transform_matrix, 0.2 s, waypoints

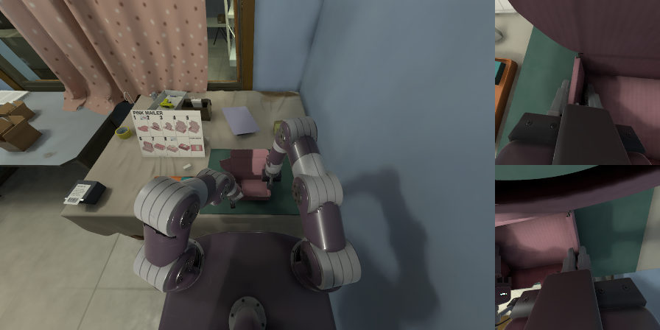R 452 -119 819, 0 0 -100, 0 -100 0, 9. L 479 102 776, 63 20 -75, -1 -96 -26, 32. Base. Head 0 54. Camera 11 1 1619, 58 0 -81, 0 -100 0
right matrix: 1.000 -0.002 0.005 0.452 -0.002 -1.000 0.003 -0.119 0.005 -0.003 -1.000 0.819; gripper: 0.009
left matrix: 0.775 -0.005 0.633 0.479 -0.170 -0.965 0.201 0.102 0.609 -0.263 -0.748 0.776; gripper: 0.032
base: 0.000 0.000 0.000
head: 0.001 0.950

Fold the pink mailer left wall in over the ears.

right matrix: 1.000 -0.002 -0.002 0.451 -0.002 -1.000 -0.001 -0.119 -0.002 0.001 -1.000 0.816; gripper: 0.005
left matrix: 0.759 0.014 0.651 0.480 -0.170 -0.961 0.219 0.104 0.629 -0.277 -0.727 0.768
head: 0.000 0.948
